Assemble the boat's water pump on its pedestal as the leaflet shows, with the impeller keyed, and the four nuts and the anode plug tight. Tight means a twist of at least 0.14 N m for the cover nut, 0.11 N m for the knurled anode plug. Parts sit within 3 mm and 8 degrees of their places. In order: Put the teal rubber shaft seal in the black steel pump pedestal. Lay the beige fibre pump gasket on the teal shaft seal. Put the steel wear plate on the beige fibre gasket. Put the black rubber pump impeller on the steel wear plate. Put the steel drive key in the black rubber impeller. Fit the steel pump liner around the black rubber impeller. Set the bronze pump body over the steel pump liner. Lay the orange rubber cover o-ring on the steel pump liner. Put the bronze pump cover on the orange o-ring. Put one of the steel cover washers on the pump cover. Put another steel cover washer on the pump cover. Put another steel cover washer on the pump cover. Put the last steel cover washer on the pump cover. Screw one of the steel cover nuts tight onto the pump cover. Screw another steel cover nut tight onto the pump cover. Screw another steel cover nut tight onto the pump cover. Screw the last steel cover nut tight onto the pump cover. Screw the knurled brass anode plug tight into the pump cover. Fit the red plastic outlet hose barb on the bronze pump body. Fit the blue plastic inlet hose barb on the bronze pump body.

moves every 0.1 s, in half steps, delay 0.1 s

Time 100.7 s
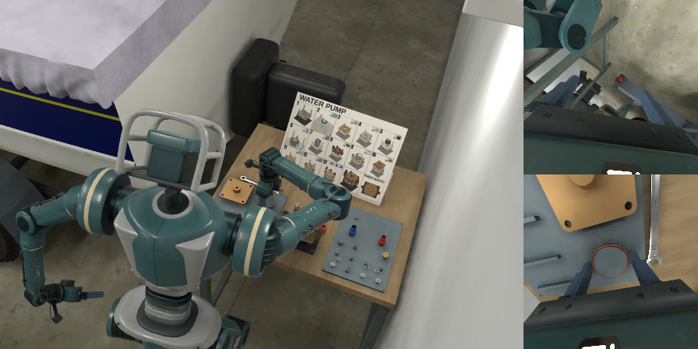C547 R525867564500600501537499593066e572799506 L371936507561564547421546541110e347829505

R500500500500500500497
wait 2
R500498500
R499486502
R499474502
R500474500
R498482499
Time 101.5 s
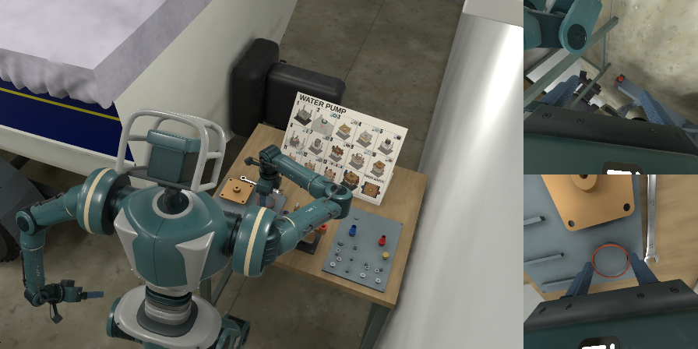C547 R525863564500600501537499593065e572798506 L371936507561564547421546541110e347829505

R500490500
hold
hold
hold
R510474488
R522446477
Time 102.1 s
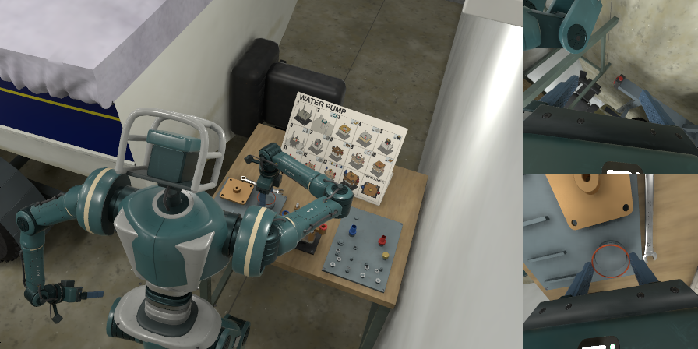C547 R525861563500600501537499593065e573796505 L371937507561564547421546541110e347829505

R536428460
R546426444
R553428432
R558436426
R564456423
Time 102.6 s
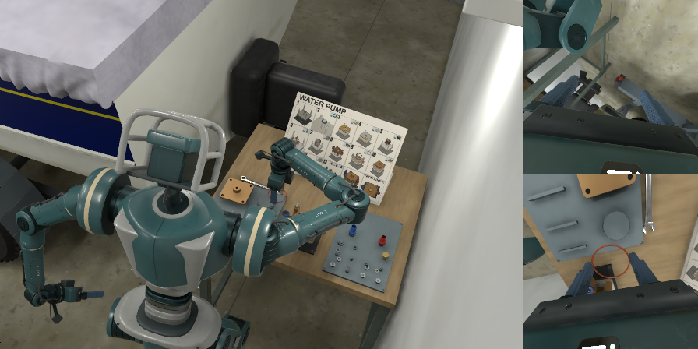C547 R537843550500600502537498593065e586788489 L371936507561564547421546541110e347829505

R568476421e539478402
R569490422
R563502427
R542518449
R520530475
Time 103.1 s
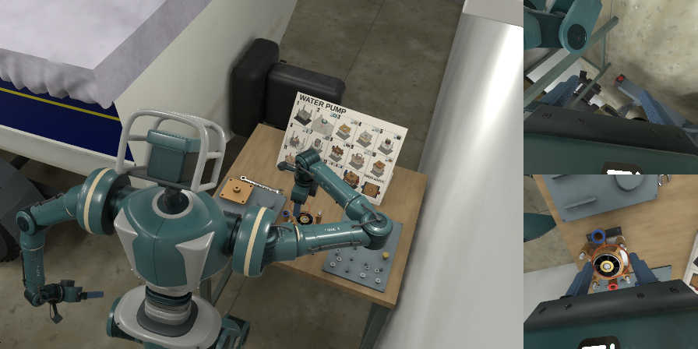C547 R554839530500600502537498593065e593785464 L371936507561564547421546541110e347829505

R508526491
R504512498
R501506498
hold
R500504500
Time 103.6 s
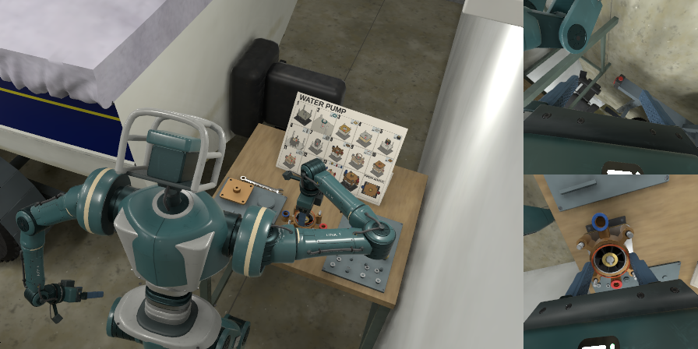C547 R555843528500600501537499593065e593786463 L371936507561564547421546541110e347829505

R500504500
R500504500
hold
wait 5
R501502498
R503506497
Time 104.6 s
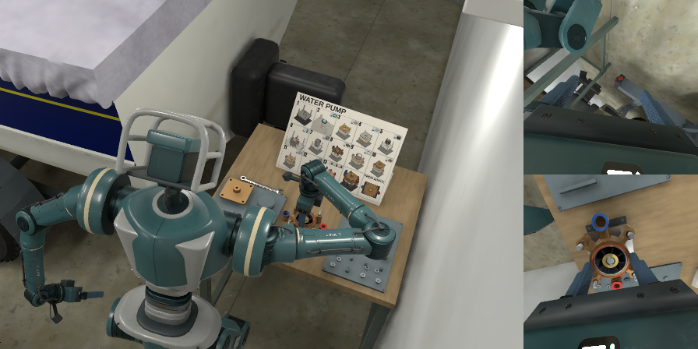C547 R555844528500600501537499593065e593786463 L371936507561564547421546541110e347829505

R503508497
R500506500
R500504500
hold
hold
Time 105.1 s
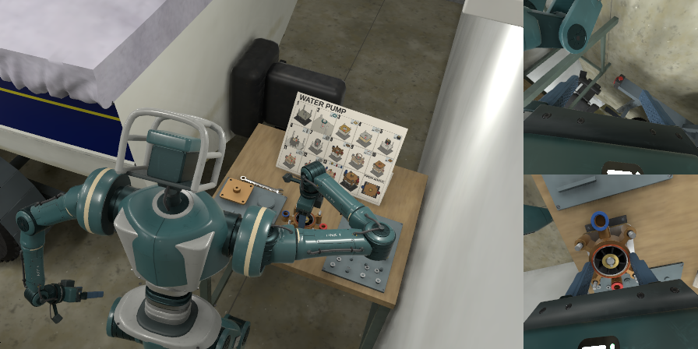C547 R556845528500600501537499593065e593786463 L371936507561564547421546541110e347829505

R500500500500502500511
hold
R500500500500500500500
hold
hold
hold
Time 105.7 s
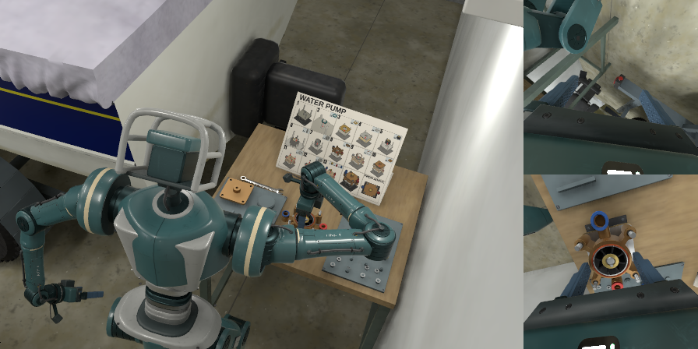C547 R556845528500600501538499593076e593786463 L371936507561564547421546541110e347829505

hold
R500502500500500500497
R500502500500500500496
R500500500500500500508
R500500500500500500497
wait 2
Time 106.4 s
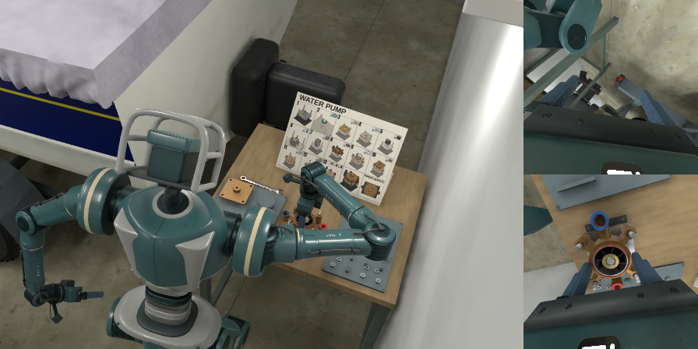C547 R556845528500600501538499593069e593786463 L371936507561564547421546541110e347829505

R500500500500500500497
hold
R500500500500500500497
hold
hold
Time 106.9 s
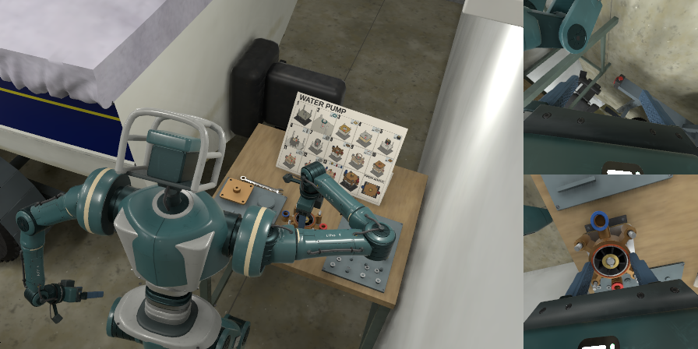C547 R556845528500600501538499593066e593786463 L371936507561564547421546541110e347829505

hold
R498500499
R497500500
R497500500
hold
R500500500500500500510
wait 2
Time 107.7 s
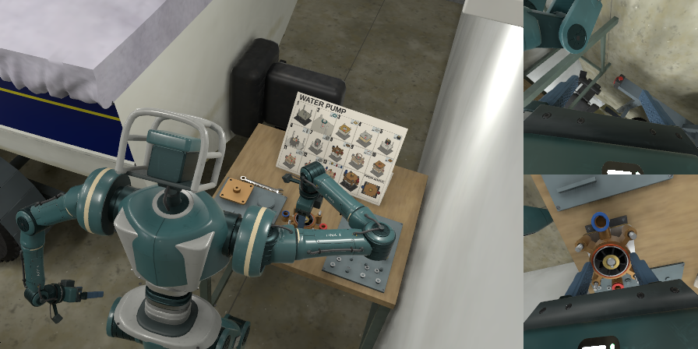C547 R555845528500600501538499593075e593786463 L371936507561564547421546541110e347829505

hold
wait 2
R500500500500500500497
R500500500500500500496
hold
R500500500500500500497
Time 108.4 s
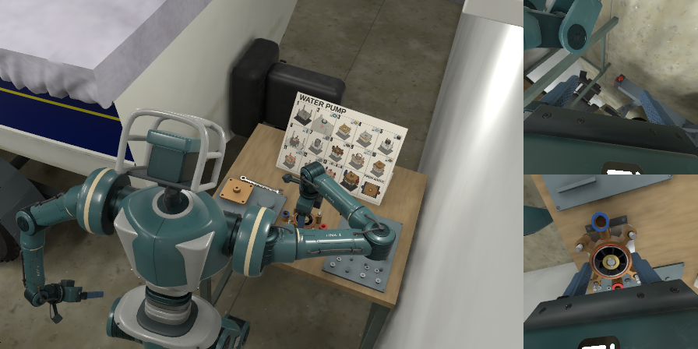C547 R555845528500600501538499593072e593786463 L371936507561564547421546541110e347829505

hold
R500500500500500500497
hold
R500500500500500500497
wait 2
R500500500500500500496
R500500500500500500508
hold
R501500498
hold
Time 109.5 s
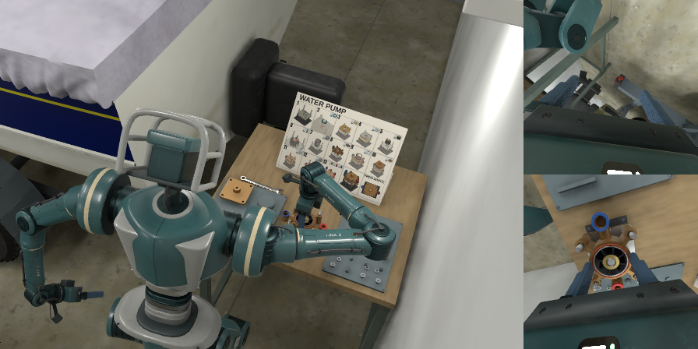C547 R555845528500600501538499593066e593786463 L371936507561564547421546541110e347829505

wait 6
R500498503
hold
R502500501500500500514
R500500500500500500510
hold
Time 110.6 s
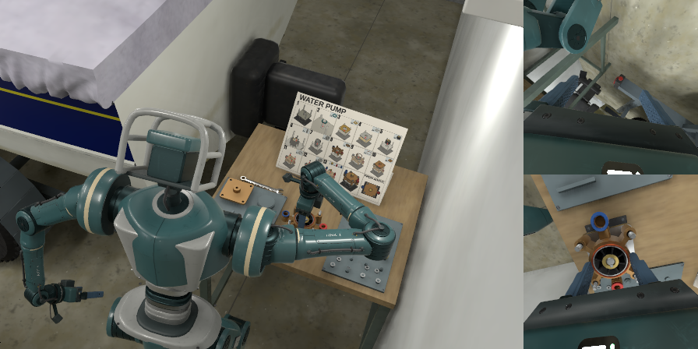C547 R556845528500600501538499593072e593786463 L371936507561564547421546541110e347829505

hold
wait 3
R500500497
hold
R498500496
R498500499
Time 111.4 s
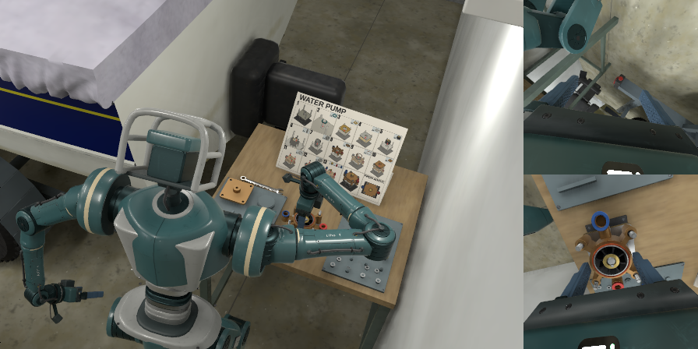C547 R555845528500600501538499593076e593786462 L371936507561564547421546541110e347829505

hold
hold
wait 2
R500500500500500500497
R500500500500500500496
hold
